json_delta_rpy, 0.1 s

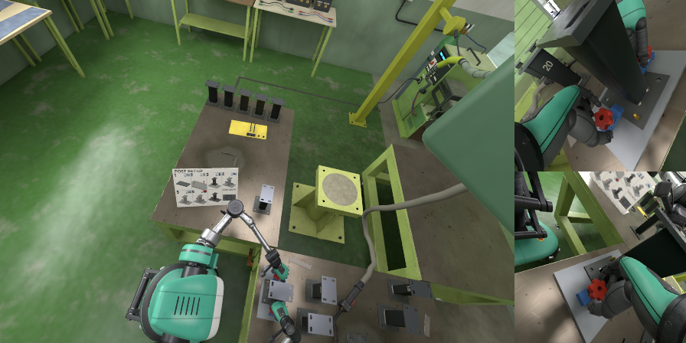R 565 38 67, 0 0 -100, -52 86 1, 35, tips 15 12 124, 15 81 125, 6 43 74, -10 40 66, -22 40 59. L 573 213 68, 0 0 -100, -86 52 0, 35, tips 16 -12 124, 15 -81 125, 7 -43 74, -10 -40 66, -21 -40 59. Base. Camera 278 17 1475, 3 54 -84, 98 16 14

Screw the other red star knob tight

{"right": {"position": {"x": -0.4, "y": -0.3, "z": 0.0}, "rotation": {"roll": 0.2, "pitch": 0.2, "yaw": 5.0}}, "left": {"rotation": {"roll": 0.1, "pitch": 0.1, "yaw": 5.0}}}
